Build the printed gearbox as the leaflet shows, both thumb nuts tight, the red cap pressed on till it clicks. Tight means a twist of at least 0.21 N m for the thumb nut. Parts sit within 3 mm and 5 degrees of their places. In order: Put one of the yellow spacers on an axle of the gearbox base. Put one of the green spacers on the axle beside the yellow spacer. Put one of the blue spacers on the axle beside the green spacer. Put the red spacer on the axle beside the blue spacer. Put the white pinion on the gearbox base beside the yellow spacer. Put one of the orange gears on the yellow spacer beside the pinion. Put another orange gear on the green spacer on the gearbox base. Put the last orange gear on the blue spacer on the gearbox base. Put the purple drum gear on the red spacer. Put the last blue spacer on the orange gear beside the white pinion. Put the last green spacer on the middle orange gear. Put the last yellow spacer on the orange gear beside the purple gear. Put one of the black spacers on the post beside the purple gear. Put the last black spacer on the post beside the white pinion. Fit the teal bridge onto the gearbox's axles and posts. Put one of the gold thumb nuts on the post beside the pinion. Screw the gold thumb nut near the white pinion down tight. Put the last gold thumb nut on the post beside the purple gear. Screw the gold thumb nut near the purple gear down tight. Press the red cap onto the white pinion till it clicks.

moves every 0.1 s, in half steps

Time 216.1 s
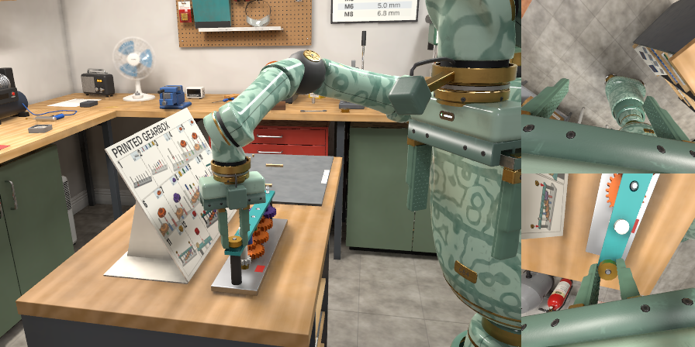C519 R486603444500600500596500529025e522531504 L549555356500600500464500593110e615523339

hold
hold
R499496497500452500515
R499496497500406500510
R498496499500388500500
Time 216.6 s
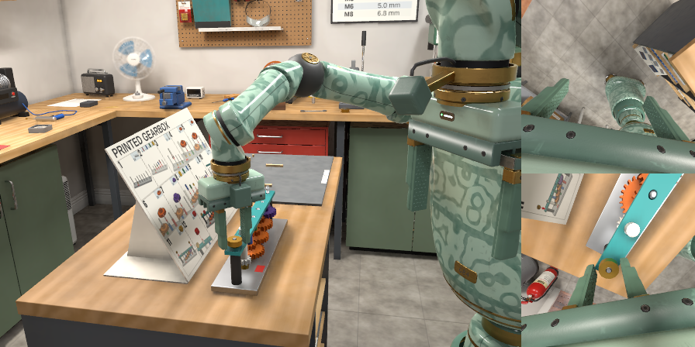C519 R485602443500600500581500559035e521534505 L549555356500600500464500593110e615523339

R501500503500388500500e492524511
R502500501500390500500
R502500501500390500500
R502500501500390500500
R502500501500390500500
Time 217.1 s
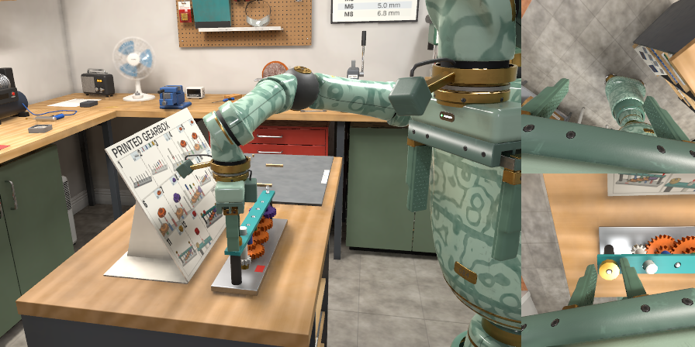C519 R485602443500600500489500599035e519541507 L549555355500600500464500593110e615523339

R501500503500390500500
R501498503500390500500
R502500501500390500500e499516502
R503500499500390500500
R503500499500390500500
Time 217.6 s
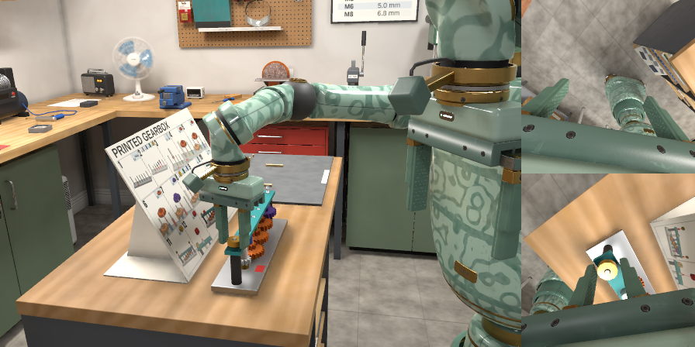C519 R485602443500600500409500540035e518547508 L549555355500600500464500593110e615523339

R502500501500390500500
R500498500499392502500
R500498500499390502500
R502498501502390501500
R502500501502390501500
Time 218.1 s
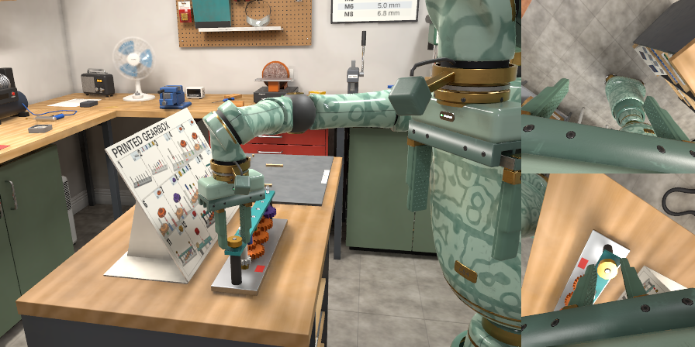C519 R486602443500600500419500441035e518555508 L549555356500600500464500593110e615523339

R500500500500390500500
R500500500500390500500
R500498500500392500500
R500498500500392500500
R501498498500390500500
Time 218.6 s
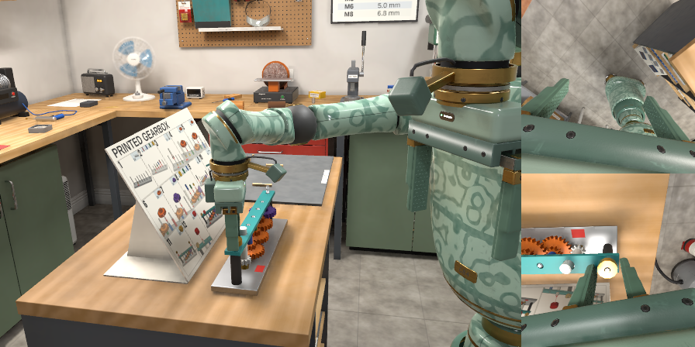C519 R486602443501600500509500400035e518561506 L549555355500600500464500593110e615523339

R503500499499390502500
R502500501499390502500
R501498503500390500500
R500498500500390500500
R500500500500398500500
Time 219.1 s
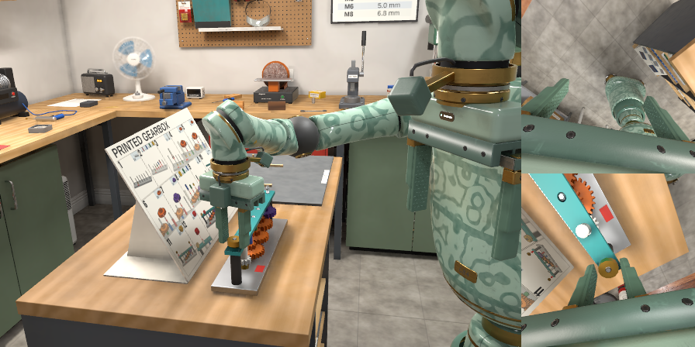C519 R485602444500600500591500458035e519568504 L549555356500600500464500593110e615523339

R502500501500436500500
hold
hold
R500498500500500500465
hold
